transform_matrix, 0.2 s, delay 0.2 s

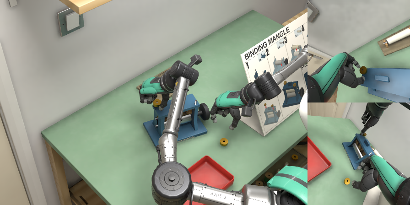R 454 23 922, 0 0 -100, 96 29 0, 26, tips 15 18 125, 16 75 126, 6 44 74, -10 40 66, -21 39 59. L 636 151 959, 2 0 -100, -98 -21 -2, 18, tips 15 -24 125, 15 -70 125, 6 -44 74, -10 -40 66, -22 -39 59. Base. Camera -108 850 1967, 52 -49 -70, -68 -74 1
right matrix: -0.293 0.956 0.001 0.454 0.956 0.293 0.004 0.023 0.004 0.002 -1.000 0.922; gripper: 0.026; thumb: 0.015 0.018 0.125; index: 0.016 0.075 0.126; middle: 0.006 0.044 0.074; ring: -0.010 0.040 0.066; little: -0.021 0.039 0.059
left matrix: 0.206 -0.978 0.017 0.636 -0.979 -0.206 0.003 0.151 0.000 -0.017 -1.000 0.959; gripper: 0.018; thumb: 0.015 -0.024 0.125; index: 0.015 -0.070 0.125; middle: 0.006 -0.044 0.074; ring: -0.010 -0.040 0.066; little: -0.022 -0.039 0.059
base: 0.000 0.000 0.000

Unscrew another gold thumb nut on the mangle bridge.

right matrix: -0.293 0.956 0.001 0.454 0.956 0.293 0.004 0.023 0.004 0.002 -1.000 0.923; thumb: 0.015 0.019 0.125; ring: -0.010 0.040 0.065
left matrix: 0.205 -0.979 0.017 0.636 -0.979 -0.205 0.003 0.149 0.001 -0.017 -1.000 0.960; gripper: 0.012; thumb: 0.015 -0.030 0.125; index: 0.015 -0.065 0.125; middle: 0.006 -0.044 0.075; little: -0.021 -0.039 0.058
